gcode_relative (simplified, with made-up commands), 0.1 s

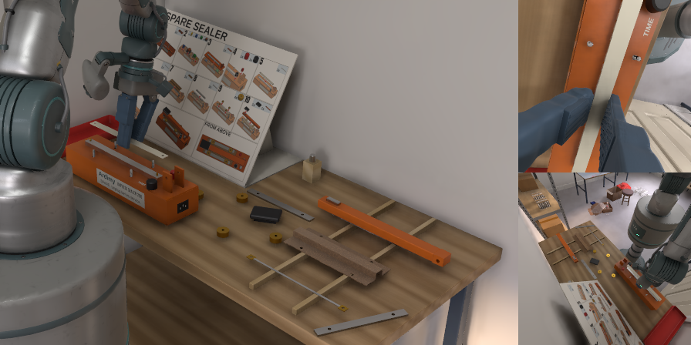R 411 335 112, -23 -3 -97, -96 -13 23, 14. Base. Camera -418 -1043 895, 58 67 -47, 77 -64 4

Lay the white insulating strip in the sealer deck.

G91 G1 X-0.7 Y2.0 Z-4.5 A0.0 B0.0 C0.0 S10.2
